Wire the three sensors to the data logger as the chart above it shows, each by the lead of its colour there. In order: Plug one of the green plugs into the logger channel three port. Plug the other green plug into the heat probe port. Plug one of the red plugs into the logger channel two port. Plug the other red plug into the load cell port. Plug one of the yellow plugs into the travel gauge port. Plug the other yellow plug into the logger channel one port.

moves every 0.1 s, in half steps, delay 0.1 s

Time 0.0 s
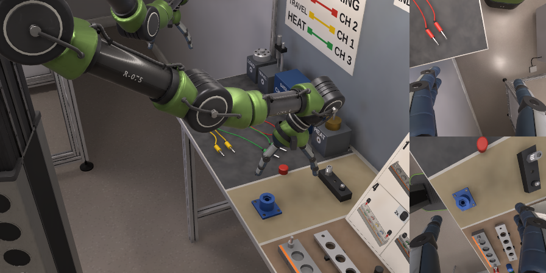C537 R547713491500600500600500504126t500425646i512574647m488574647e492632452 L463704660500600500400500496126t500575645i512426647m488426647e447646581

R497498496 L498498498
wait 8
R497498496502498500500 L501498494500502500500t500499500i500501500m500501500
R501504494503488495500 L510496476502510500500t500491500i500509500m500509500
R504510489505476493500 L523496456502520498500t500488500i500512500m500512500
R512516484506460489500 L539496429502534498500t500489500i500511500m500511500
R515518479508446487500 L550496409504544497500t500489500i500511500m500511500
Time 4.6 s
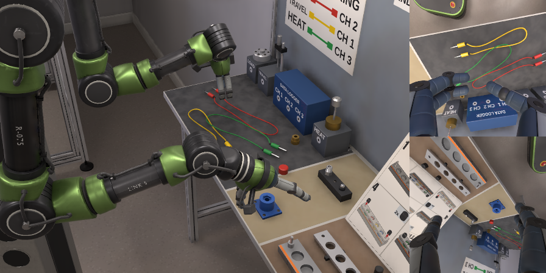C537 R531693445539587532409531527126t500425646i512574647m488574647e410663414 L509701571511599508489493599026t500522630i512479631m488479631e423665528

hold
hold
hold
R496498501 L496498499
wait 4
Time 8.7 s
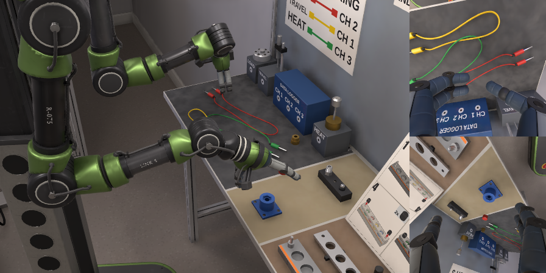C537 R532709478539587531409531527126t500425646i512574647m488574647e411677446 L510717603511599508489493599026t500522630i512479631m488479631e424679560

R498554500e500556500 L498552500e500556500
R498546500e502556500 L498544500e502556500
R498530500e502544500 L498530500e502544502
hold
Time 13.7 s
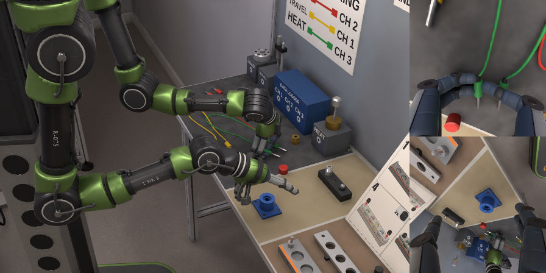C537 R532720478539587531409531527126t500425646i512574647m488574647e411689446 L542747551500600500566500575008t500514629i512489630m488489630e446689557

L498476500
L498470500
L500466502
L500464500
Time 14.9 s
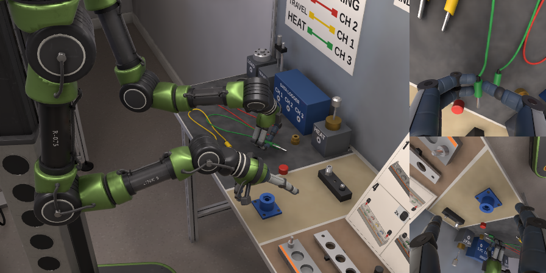C537 R532720478539587531409531527126t500425646i512574647m488574647e411689446 L542738551500600500565500576008t500514629i512489630m488489630e446689557

L495432517494458499500t500492495i500506497m500507497
L490434528492444499500
L490450540490436502500t500491494i500507496m500508496
L492468550490430502500t500490495i500508496
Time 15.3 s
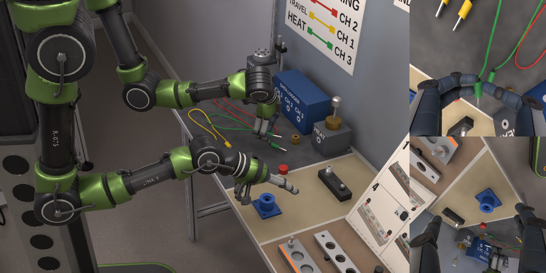C537 R532720478539587531409531527126t500425646i512574647m488574647e411689446 L541730553501600497550502587007t500513628i512490630m488489630e449689557

L494490560488428504500t500489494i500509495m500509495
L498506563488428504500t500493496i500506497m500507497
L514530562489432506500
L532550560491438506500
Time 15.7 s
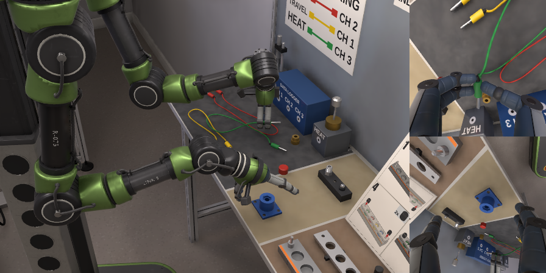C537 R532720478539587531409531527126t500425646i512574647m488574647e411689446 L541726562502600490511509599006t500513628i512490630m488489630e453688558

L549554551495452505500
L558546541496468503500t500492496i500507497m500508496
L554530532t500490495i500508496m500509495
L544518523498492500500t500489494i500509495m500510495
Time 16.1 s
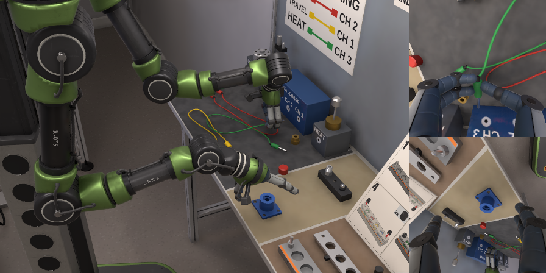C537 R532720478539587531409531527126t500425646i512574647m488574647e411689446 L548735571503599487481514597006t500513628i512490630m488489631e463684561

L527508514
hold
L502500502t500493496i500507496m500508496
L498500500502500498500m500507496
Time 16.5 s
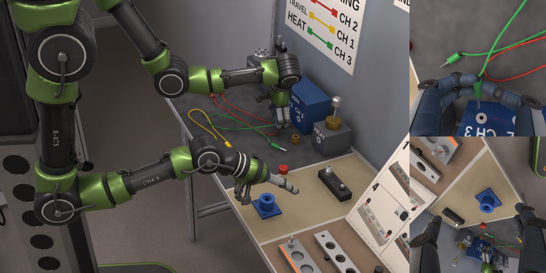C537 R532720478539587531409531527126t500425646i512574647m488574647e411689446 L554737574503599486477514596006t500512628i512490630m488489631e469681562

hold
hold
hold
L504498501
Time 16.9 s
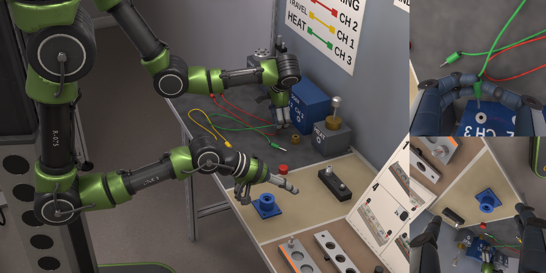C537 R532720478539587531409531527126t500425646i512574647m488574647e411689446 L554737574504599486478514596006t500513628i512490630m488489631e469681562

L509498505500498500500
L513498506
L513498508
L513500508500498500500
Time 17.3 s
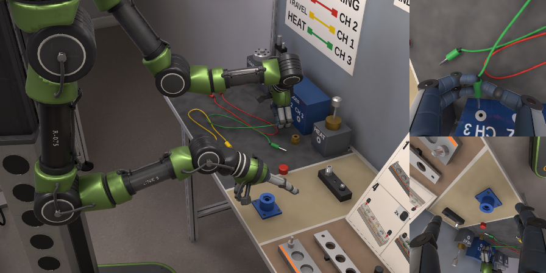C537 R532720478539587531409531527126t500425646i512574647m488574647e411689446 L555737575503599486477514596006t500513628i512490630m488489631e471680562

L513500508500498500500
L513500508
L513500508500498500500
L513498508500498500500
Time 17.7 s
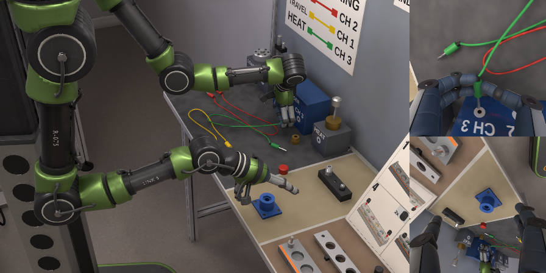C537 R532720478539587531409531527126t500425646i512574647m488574647e411689446 L558738576503599486476514596006t500513628i512490630m488489631e473679563

L511498506
L511498504
L509500505
L509498505
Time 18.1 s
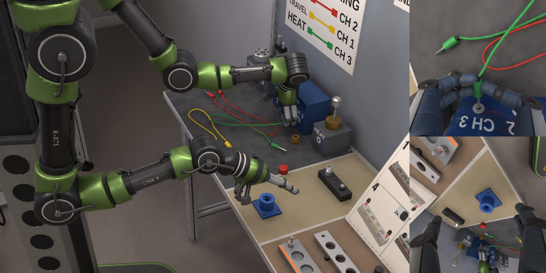C537 R532720478539587531409531527126t500425646i512574647m488574647e411689446 L560738577503599486475514596006t500513628i512490630m488489631e476677564

L509498505
hold
hold
hold
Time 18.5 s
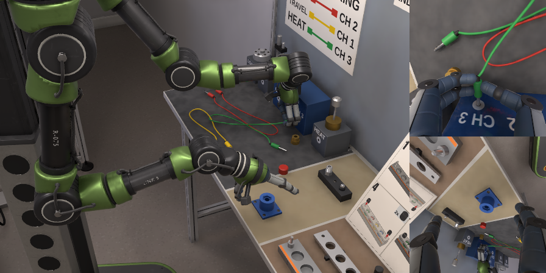C537 R532720478539587531409531527126t500425646i512574647m488574647e411689446 L562738578503599486475514596006t500513628i512490630m488489631e478676564

hold
L507498503t500490495i500509496m500509495
L515498506t500490494i500509495m500510495
L524496508498500502500
L528496512t500489493i500510494m500511494
L528496512t500487492i500511493m500512493
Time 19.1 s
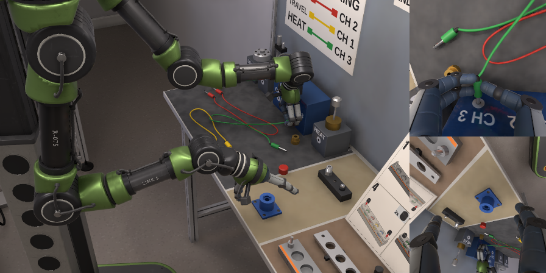C537 R532720478539587531409531527126t500425646i512574647m488574647e411689446 L563738578503599486475514596005t500512628i512490631m488489631e480675564

L528496512t500486491i500512493m500513493
L524496510t500486490i500513492m500513492
hold
L507496503t500486491
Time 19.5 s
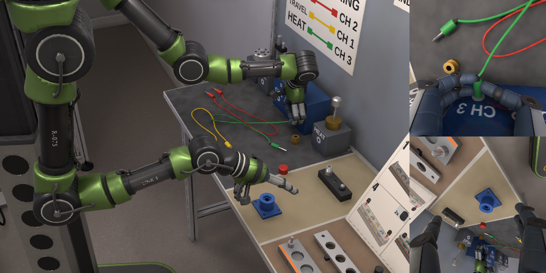C537 R532720478539587531409531527126t500425646i512574647m488574647e411689446 L566738580502599486475514596005t500512627i512490631m488489631e484671565

L502496502500500500500
L498496500
L496496499
hold
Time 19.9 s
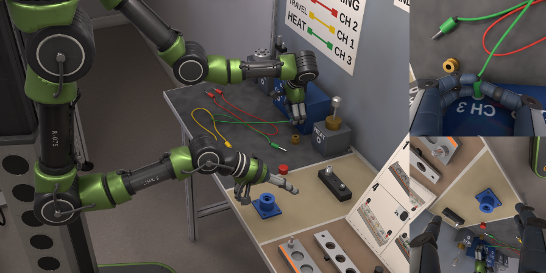C537 R532720478539587531409531527126t500425646i512574647m488574647e411689446 L567738580503599486475514596005t500511627i512490631m488489631e483672565

hold
R496498499
hold
hold
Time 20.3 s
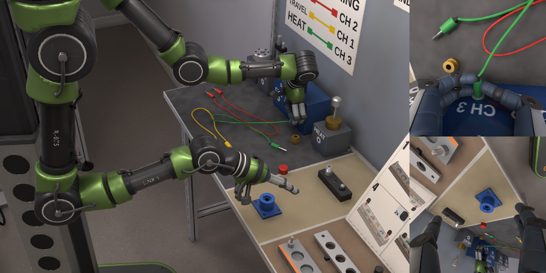C537 R532720478539587531409531527126t500425646i512574647m488574647e411689446 L567738580503599486475514596004t500511627i512490631m488489631e483672565

hold
L496498499t500488493i500511493m500511493
Lt500497498i500502497m500503497
Lt500507501i500493499m500493499
Lt500510503i500489500m500490500
Lt500511503i500488501m500490500
Lt500507502i500493501
